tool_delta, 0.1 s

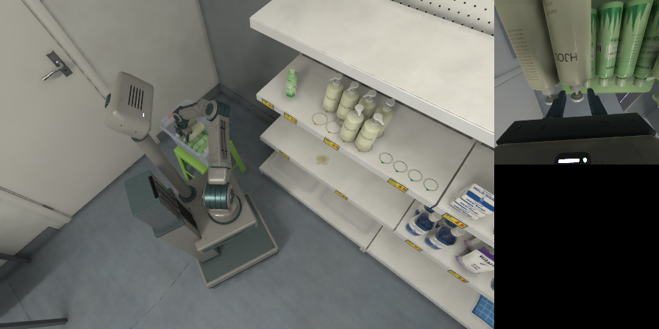R -520 1326 913, -21 98 -3, 76 14 -64, 41. Base. Camera 1890, -8 88 46, 100 9 0

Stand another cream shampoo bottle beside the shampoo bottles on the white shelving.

R500500514500499500500 B500500500
